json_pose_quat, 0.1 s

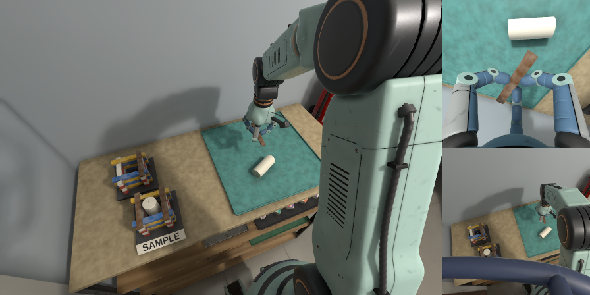R 449 -116 1006, 0 -1 -100, 13 99 -1, 17, tips 0 -20 133, 13 9 131, -13 9 131. Base. Head -22 51. Camera 43 182 1533, 59 -23 -77, -37 -93 0
{"arm": {"position": [0.449, -0.116, 1.006], "rotation": [0.003, 0.066, 0.998, -0.005], "gripper": 0.017, "thumb": [0.000, -0.020, 0.133], "index": [0.013, 0.009, 0.131], "middle": [-0.013, 0.009, 0.131]}, "base": [0.000, 0.000, 0.000], "head": [-0.378, 0.886]}

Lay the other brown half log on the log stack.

{"arm": {"position": [0.456, -0.062, 1.005], "rotation": [0.004, 0.062, 0.998, -0.001], "gripper": 0.003, "thumb": [0.000, -0.017, 0.130], "index": [0.011, 0.006, 0.130], "middle": [-0.011, 0.006, 0.129]}, "head": [-0.377, 0.885]}
